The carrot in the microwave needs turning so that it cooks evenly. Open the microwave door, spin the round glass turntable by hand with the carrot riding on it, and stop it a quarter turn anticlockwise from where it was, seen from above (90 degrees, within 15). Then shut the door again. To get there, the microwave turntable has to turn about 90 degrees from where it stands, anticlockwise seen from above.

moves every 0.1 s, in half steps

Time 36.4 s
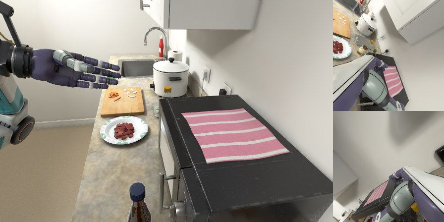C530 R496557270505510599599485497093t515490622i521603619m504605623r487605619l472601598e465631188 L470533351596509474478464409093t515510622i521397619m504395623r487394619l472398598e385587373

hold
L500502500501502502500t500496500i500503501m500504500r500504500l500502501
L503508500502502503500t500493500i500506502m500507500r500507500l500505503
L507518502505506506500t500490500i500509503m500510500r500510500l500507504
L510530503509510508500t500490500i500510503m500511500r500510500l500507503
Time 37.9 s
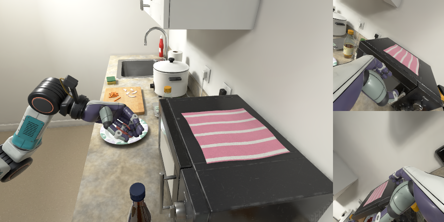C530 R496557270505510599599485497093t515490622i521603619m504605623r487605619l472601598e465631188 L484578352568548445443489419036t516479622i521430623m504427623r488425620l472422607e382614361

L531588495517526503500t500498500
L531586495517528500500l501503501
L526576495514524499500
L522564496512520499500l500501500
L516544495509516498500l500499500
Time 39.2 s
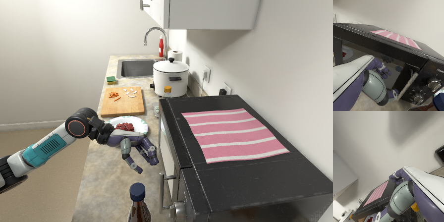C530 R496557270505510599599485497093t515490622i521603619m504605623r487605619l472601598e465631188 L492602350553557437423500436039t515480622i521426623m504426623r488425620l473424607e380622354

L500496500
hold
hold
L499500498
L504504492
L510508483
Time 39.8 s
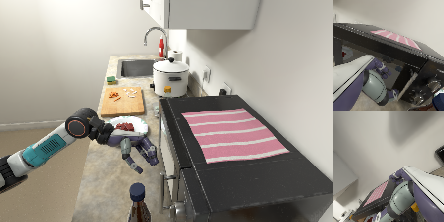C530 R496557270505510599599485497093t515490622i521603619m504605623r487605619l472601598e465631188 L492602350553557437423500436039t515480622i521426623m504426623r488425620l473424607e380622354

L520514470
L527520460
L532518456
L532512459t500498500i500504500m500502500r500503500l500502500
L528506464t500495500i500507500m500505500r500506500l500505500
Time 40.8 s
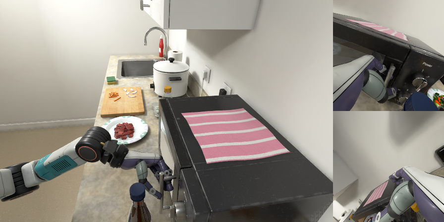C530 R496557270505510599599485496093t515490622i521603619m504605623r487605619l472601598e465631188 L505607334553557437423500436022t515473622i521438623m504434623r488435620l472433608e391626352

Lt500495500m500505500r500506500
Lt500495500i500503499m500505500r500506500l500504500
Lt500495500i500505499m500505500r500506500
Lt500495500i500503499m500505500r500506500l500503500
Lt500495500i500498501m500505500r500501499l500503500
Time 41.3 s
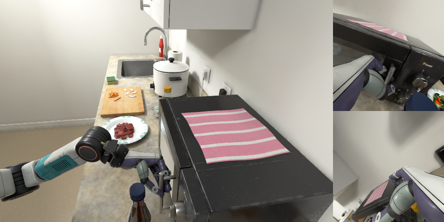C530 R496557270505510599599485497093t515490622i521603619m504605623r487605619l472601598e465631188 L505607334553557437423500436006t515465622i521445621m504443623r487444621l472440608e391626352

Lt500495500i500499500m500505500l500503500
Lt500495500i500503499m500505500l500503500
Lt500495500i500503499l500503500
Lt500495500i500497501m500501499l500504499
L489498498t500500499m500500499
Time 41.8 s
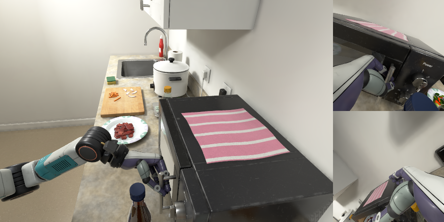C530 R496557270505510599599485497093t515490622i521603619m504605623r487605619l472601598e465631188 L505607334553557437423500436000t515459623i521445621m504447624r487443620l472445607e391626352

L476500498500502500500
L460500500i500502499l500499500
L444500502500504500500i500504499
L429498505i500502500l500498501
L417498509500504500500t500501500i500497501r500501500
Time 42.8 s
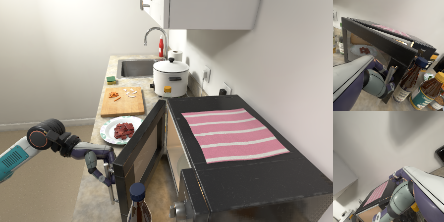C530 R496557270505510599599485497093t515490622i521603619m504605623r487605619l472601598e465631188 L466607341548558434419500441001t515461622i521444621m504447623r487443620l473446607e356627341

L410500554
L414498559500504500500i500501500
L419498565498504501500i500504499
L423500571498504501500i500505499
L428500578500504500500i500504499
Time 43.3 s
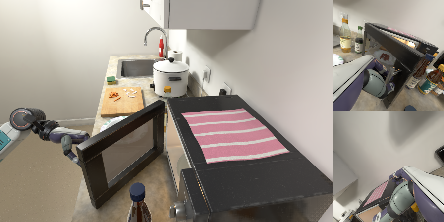C530 R496557270505510599599485497093t515490622i521603619m504605623r487605619l472601598e465631188 L444607356547557432418500443001t515461622i521443622m504447623r487443620l473446607e346625334

L433500584500504500500i500503499
L440500587t500496499i500501500m500501500r500501500l500502500
L447498589501502502500t501488495i499504498m500504498r500502499l500503499
L452498593501502502500t502480491i499508497m500506497r501503499
L461500596500502500500t503480491i499509497r501504499l500501500
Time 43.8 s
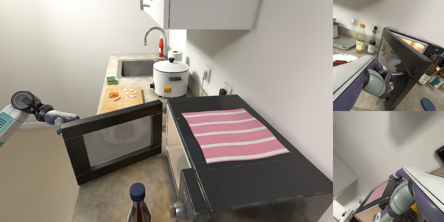C530 R496557270505510599599485497093t515490622i521603619m504605623r487605619l472601598e465631188 L426607382545558431416500445000t515457620i521448620m504448622r487443620l473449606e346619342

L468500598
L475500601
L482500600t503483491i500510496m501505498r500505498l500501500
L488498588501500502500
L495498574
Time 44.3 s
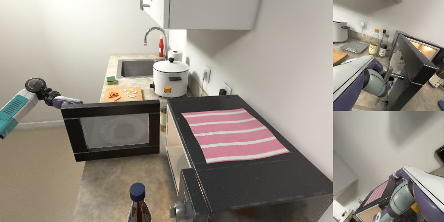C530 R496557271505510599599485497093t515490622i521603619m504605623r487605619l472601598e465631188 L420607410544557431416500446000t515455620i521447620m504449622r487442620l472450606e355606357

L498500551t503483492m500506498
L497500530
L497500512
Lm501506497
hold
hold
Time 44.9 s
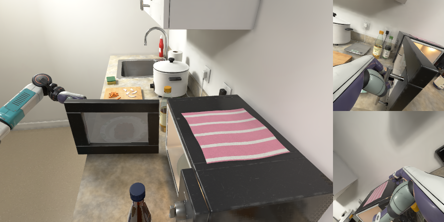C530 R496557270505510599599485497093t515490622i521603619m504605623r487605619l472601598e465631188 L420607417544558431416501446000t515454620i522447621m504449623r487442620l472450606e359600362

L496500501t502491496i499506498m500503498r501503499
Lt499500500i500501500m499500500r500499500
L497500502t500501500i500499500m500499500l500499500
L497498502
L496498501t500501499m500500499r500500499l500498500
L495498504i500499500m500499499r500500499
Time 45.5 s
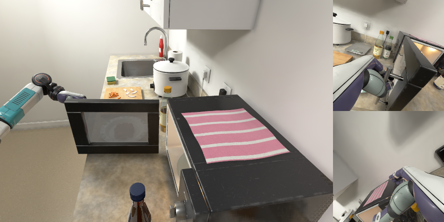C530 R496557270505510599599485497093t515490622i521603619m504605623r487605619l472601598e465631188 L420607418544558431416500446000t514457620i522444621m503446623r487439620l472448607e360600363

L493496508t500504500i500496501m500495500r500496500l500495501
L491492512t500510501i500492501m500490499r500493500l499489501
L485480521t501514502i500487501m501490499r501492499l499485501
L483468530502498499500t501515502i499488500m501489498r501492499l500486500
L489448533505498496500t500514501i498484499m502486497r501492499l501490500
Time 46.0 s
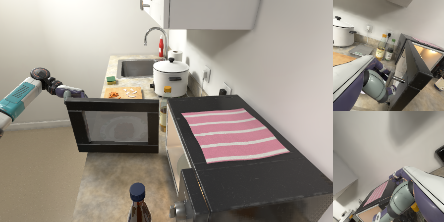C530 R496557270505510599599485497093t515490622i521603619m504605623r487605619l472601598e465631188 L416601424545558432416501446028t515472622i521429624m504431622r487428620l472431608e362594366

L497430527506498495500i499491499m501489499l501492499
L512414513510496493500t500504500i500499499m500496501r500498500l501494499
L526406498512494489500i500504500m499502502e496486501
L540408480513494488500r500501500l500498500
L549418466515494487500
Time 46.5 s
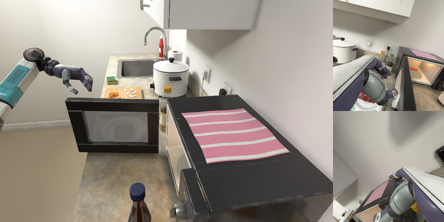C530 R496557270505510599599485497093t515490622i521603619m504605623r487605619l472601598e465631188 L424577424553560441419515443038t515479622i521426623m504425623r488425619l473424607e364587369

L558432454518494484500m500501500
L566446444518492484500
L568466434521492485500
L571484428523494483500e485552473
L573502427521494485500e486552471
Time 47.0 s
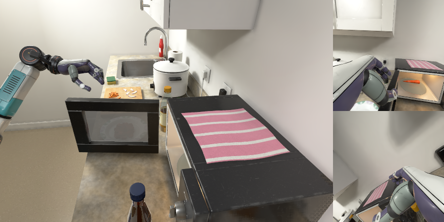C530 R496557270505510599599485497093t515490622i521603619m504605623r487605619l472601598e465631188 L443567408566562457427538443038t515479622i521426623m504426623r488425619l473424607e361599364

L570516426522494486500e489554468
L568528427522494486500e491554467
L568538430520494487500t500502500i500498500m500499500r500498500l500498500
L568546434520494490500t500506500i500495500m500495500r500495500l500495499
L566552438521494492500t500509500i500492500m500492500r500492500l500492498
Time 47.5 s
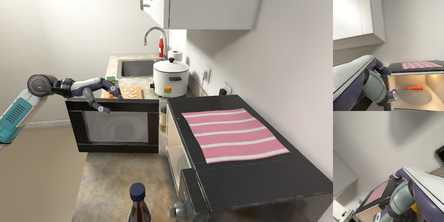C530 R496557270505510599599485496093t515490622i521603619m504605623r487605619l472601598e465631188 L461575390574562473435555448042t515481622i521424623m504424623r488423619l472422607e359612355

L566558444520494493500t500511500i500490500m500490500r500490500l500492498
L565562450518494494500t500511500i500490500m500489500r500489500l500492498
L565568460516496495500t500511500i500489499m500489500r500489500l500490497
L562572469513496498500t500511500i500490498m500489500r500489500l499490496
L557572483510496497500t500511500i500490498m500489500l499491496
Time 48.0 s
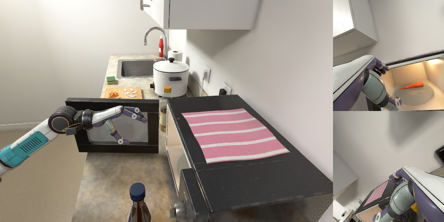C530 R496557270505510599599485496093t515490622i521603619m504605623r487605619l472601598e465631188 L480594378578562488440566456076t515498622i521407622m504407623r488406620l472407603e362622349

L551566492506498498500t500511500i500490497m500489500r500491500l500493496
L540554503504498499500t500509500i500492498m500491500l500494497
L529542509
L519528509
L509516506r500499500
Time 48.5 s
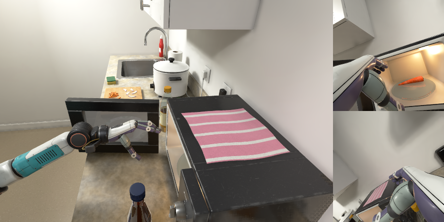C530 R496557270505510599599485497093t515490622i521603619m504605623r487605619l472601598e465631188 L490608379578561491441569457093t515510622i521397619m504395623r487397619l472399599e367626347

L504508502
Lr500499500
Lr500498500
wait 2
Lt517491502i501493497m500497499r500499500
Lt547462497i503481490m501486496r499493497l499498499
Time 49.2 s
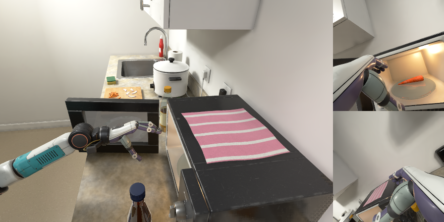C530 R496557270505510599599485497093t515490622i521603619m504605623r487605619l472601598e465631188 L491609379578561491441569457093t519509623i521395618m503394623r487394619l472399599e367626347

Lt558433480i504474484m501476491r498481490l496494496
Lt537415461i505473478m501468482r496473482l492488490
Lt497422456i503482483m500471480r496475480l491487488
Lt479451472m500482485l493488488
Lt483481490i500500499m500495495r499493493l497495495
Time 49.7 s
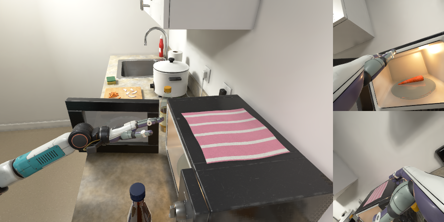C530 R496557270505510599599485497093t515490622i521603619m504605623r487605619l472601598e465631188 L491609379578561491441569457031t567403577i526361594m504353601r483363598l462383586e367626347

Lt492497501i497508509m500507506r500497497
Lt495511508i492536525m499534520r500517513l500506506
Lt488525511i492567527m500583513r503564522l504535518
Lt479538507i495572514m501594485r506592500l513568508
Lt469543495i499547502m502569467r508582471l517573484
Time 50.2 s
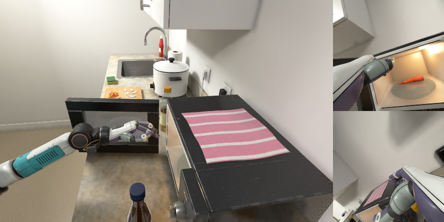C530 R496557270505510599599485497093t515490622i521603619m504605623r487605619l472601598e465631188 L491609379578561491441569457000t546422588i517425623m504434617r490423617l469419602e367626347

Lt477530494i501527495r500544467l511549470
Lt485518494i500510498r501515481l507517479
Lt495504497i500506498m501503495r502504492l505504490
Lt498502499i501504499r501502493l502501495
L507502502501500502500t498502499i500501500
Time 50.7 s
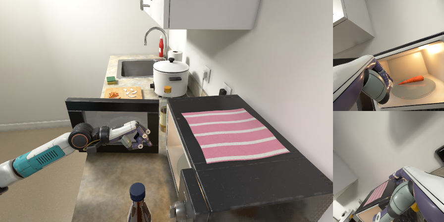C530 R496557270505510599599485497093t515490622i521603619m504605623r487605619l472601598e465631188 L491609379578561491441569457000t523453581i518450619m506463588r491468581l480467572e367626347

L516508505502500503500i500501500
L530516510506498505500t499501499i499500500
L545524514509498506500i500501500
L560532518510498507500
L571538522513498510500
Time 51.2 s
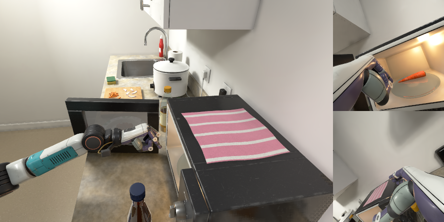C530 R496557270505510599599485496093t515490622i521603619m504605623r487605619l472601598e465631188 L501615382575566496438568461000t522455580i518451619m506464588r491468579l481467570e377625351

L574542523511498512500
L575544521510498510500
L573546521509498508500
L567546517508498507500
L551544512
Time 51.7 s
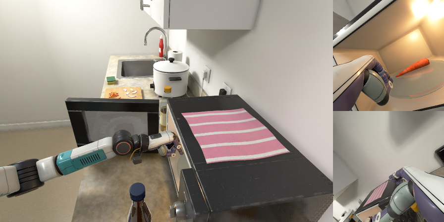C530 R496557270505510599599485496093t515490622i521603619m504605623r487605619l472601598e465631188 L521628389569573503432565466000t522455580i518451619m506464588r491468579l481467570e396623353

L535540507501500502500
L517532503
L506524501
L500520500
L500514500
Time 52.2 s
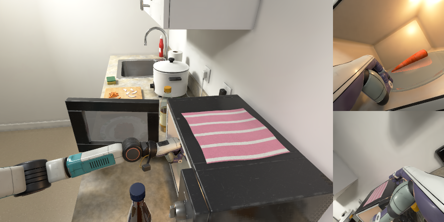C530 R496557270505510599599485497093t515490622i521603619m504605623r487605619l472601598e465631188 L526636390568573503432565467000t522455580i518450619m506464588r491468579l481467570e401623353

L498510501i500499500
hold
Li500501500
hold
L499508498
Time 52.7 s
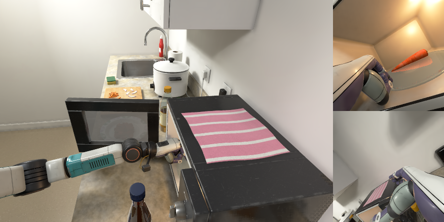C530 R496557270505510599599485497093t515490622i521603619m504605623r487605619l472601598e464631188 L526636390569573504432566467000t522455580i518449620m506464588r491468579l481467570e401622353

L498508494i500502499
L495506486500502503500
L490506473500506503500
L489506461498510504500
L490506453499510506500i501504499
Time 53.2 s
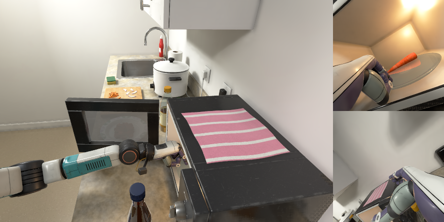C530 R496557270505510599599485497093t515490622i521603619m504605623r487605619l472601598e464631188 L524636384567574500429564470000t522455580i517448620m506464588r491468579l481467570e398623353

L495506446499512506500
L504506445499512506500
L510506446499512506500i500504499
L518506447499512506500
L523506451499512506500
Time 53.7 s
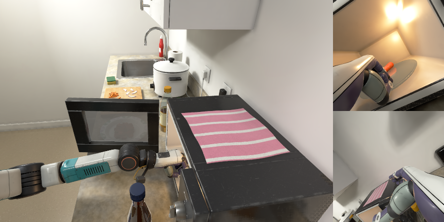C530 R496557270505510599599485497093t515490622i521603619m504605623r487605619l472601598e464631188 L526636370564576494425562477000t522455580i518451619m506464588r491468579l481467570e398625352

L530506453499512506500
L534508458499512506500
L537508465498510504500
L534508472498510504500
L526508481499508506500
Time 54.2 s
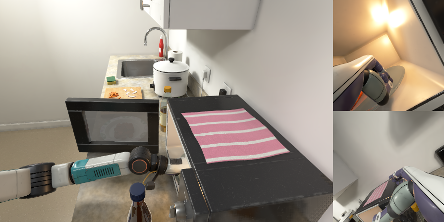C530 R496557270505510599599485496093t515490622i521603619m504605623r487605619l472601598e464631188 L536636360560579487420559485000t522455580i518450619m506464588r491468579l481467570e407623351

L516508488
L507508492
hold
hold
L499498498
L493486500497500500500
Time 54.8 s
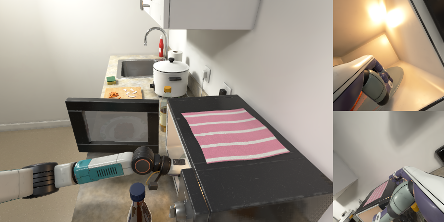C530 R496557270505510599599485497093t515490622i521603619m504605623r487605619l472601598e465631188 L537636359559579486420558485000t522455580i518451619m506464588r491468579l481467570e409623351

L478468507493498498500e479502505
L459454515488496494500i500499500
L436456528478492491500
L416462535473490490500
L410462537471490491500
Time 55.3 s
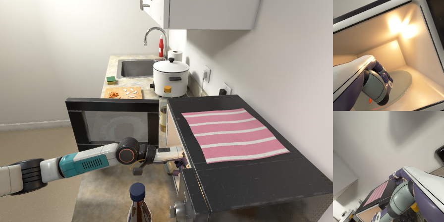C530 R496557270505510599599485497093t515490622i521603619m504605623r487605619l472601598e465631188 L523626364565573478425559472000t522455580i518451619m506464587r491468579l481467570e395622355

L412456535472492493500
L422442533479496495500
L431428528485498496500
L440420527492498499500
L447414526496498501500
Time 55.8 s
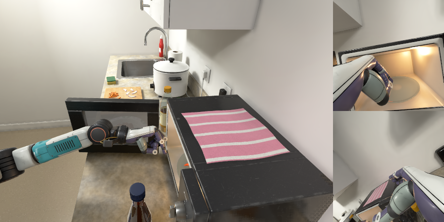C530 R496557270505510599599485497093t515490622i521603619m504605623r487605619l472601598e465631188 L502608373570565470429556458000t522455580i518451619m506464587r491468579l481467570e376615359

L453408527
L455410530498500501500
L455414536498498504500
L453418544496496505500
L449428555492496506500
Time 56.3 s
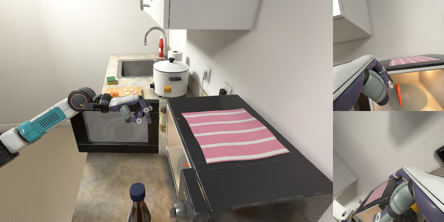C530 R496557270505510599599485497093t515490622i521603619m504605623r487605619l472601598e465631188 L489584383569566470429553455000t522455580i518451619m506464587r491468579l481467570e372606363

L445440563490496507500
L442452570489496508500
L441462576487496510500
L441476581484496509500
L440490584484494509500
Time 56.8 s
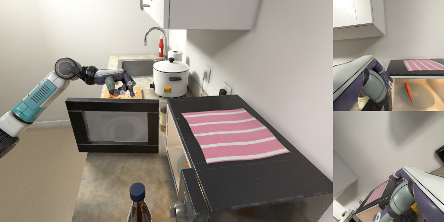C530 R496557270505510599599485497093t515490622i521603619m504605623r487605619l472601598e465631188 L473572403565567464427541446000t522455580i518451619m506464587r491468579l481467570e372599367

L440506584484496512500
L439520580485498513500
L442538570488502514500
L448552554490504513500
L458552524493504510500e490500497
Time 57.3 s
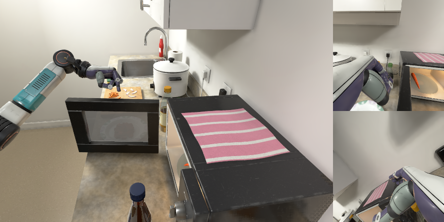C530 R496557270505510599599485497093t515490622i521603619m504605623r487605619l472601598e465631188 L457580423557568454423525441000t522455580i518451619m506464587r491468579l481467570e373592370

L468546494496504508500e484520489
L479534475e481532484
L488522467
L492512466499500498500
L495506464499500496500
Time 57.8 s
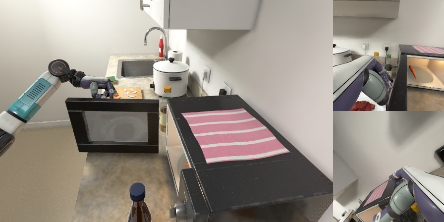C530 R496557270505510599599485497093t515490622i521603619m504605623r487605619l472601598e465631188 L451589417554569452421522442000t522455580i518451619m506464587r491468579l481467570e369600366

L500502453501500492500
L503502440502498486500
L509502428504498482500i499496501
L518502420503498480500i499496501
L529500419503496480500i499496501
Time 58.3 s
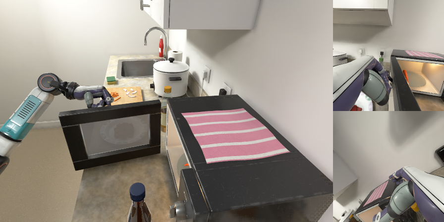C530 R496557270505510599599485497093t515490622i521603619m504605623r487605619l472601598e465631188 L453589400564562455426533441000t522455580i517448620m506464587r491468579l481467570e365616355

L538500420504496482500i500503499
L544502425505498484500i501505499e501542462
L550500430505498484500
L558500437505496486500i500498501
L564502442504496489500i500501500
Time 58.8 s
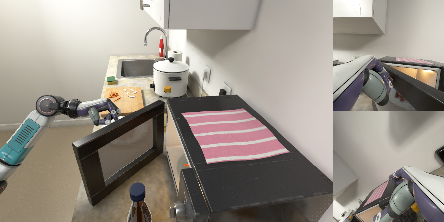C530 R496557270505510599599485496093t515490622i521603619m504605623r487605619l472601598e465631188 L467589380575554461435547441000t522455580i518451619m506464587r491468579l481467570e366628345

L569500449504496489500i499500500
L572500457504496489500i500501500
L577500466504496492500
L578500475504496495500
L575500484502498496500
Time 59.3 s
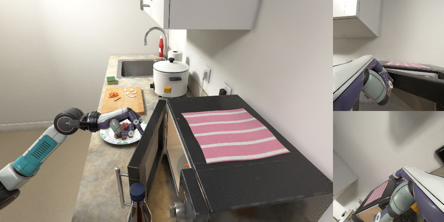C530 R496557270505510599599485496093t515490622i521603619m504605623r487605619l472601598e465631188 L488589369580549466441554440000t522455580i518451619m506464587r491468579l481467570e377631345

L566500491500498497500
L552500496500498497500
L540500500
L530498503500498500500
L522498503
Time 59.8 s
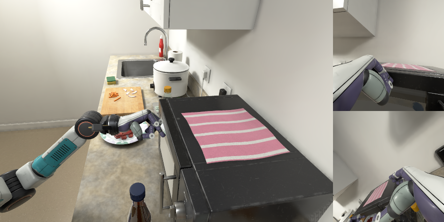C530 R496557270505510599599485496093t515490622i521603619m504605623r487605619l472601598e465631188 L503589368581548467442556440000t522455580i518451619m506464587r491468579l481467570e388630347

L520500503
L517500503
Li499497501
Li499495502
Li499494502m500498500
